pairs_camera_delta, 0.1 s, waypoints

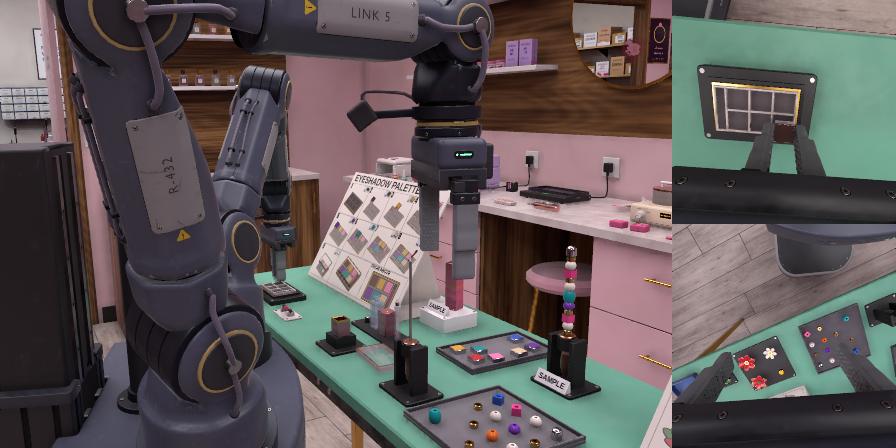R 114 30 659, 2 98 19, -12 -19 97, 110. L -138 120 1520, 3 98 19, -44 -16 88, 21. Base. Camera 451, -2 -98 -19

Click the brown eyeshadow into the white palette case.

R: position x=+0 y=+0 z=+0 rotation rx=+0.1 ry=+0.0 rz=+0.0 | L: position x=-1 y=+4 z=-3 grip=-5 | base forward=+1 left=+0 turn_left=+0.0
